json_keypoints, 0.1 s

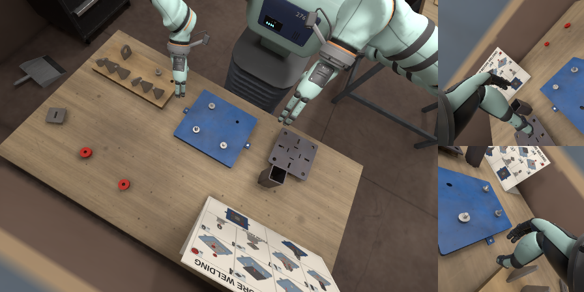R 459 -194 94, 0 0 -100, 91 42 0, 39, tips 13 14 104, 18 64 105, 4 65 105. L 457 121 293, 0 0 -100, -100 0 0, 81, tips 13 10 103, 18 -89 104, 3 -90 105. Base. Camera 773 46 690, -32 -5 -95, -49 86 12
{"right": {"points": [458.0, -193.3, 214.3, 431.9, -206.0, 94.2, 485.3, -181.4, 94.4], "thumb": [12.6, 13.5, 104.3], "index": [17.8, 64.5, 105.5], "middle": [3.6, 65.2, 105.0]}, "left": {"points": [457.7, 121.1, 412.9, 407.1, 121.1, 293.0, 507.7, 121.1, 292.8], "thumb": [12.7, 10.3, 103.3], "index": [17.8, -89.0, 104.3], "middle": [3.4, -89.5, 105.2]}, "base": [0.0, 0.0, 0.000]}

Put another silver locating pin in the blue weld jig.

{"right": {"points": [438.1, -223.7, 213.5, 411.5, -236.1, 93.6, 464.6, -212.6, 93.5], "thumb": [12.6, 12.8, 104.3], "index": [17.8, 64.6, 105.5], "middle": [3.8, 64.4, 105.1]}, "left": {"points": [457.8, 121.1, 412.9, 407.2, 121.2, 293.0, 507.8, 121.3, 292.7]}}
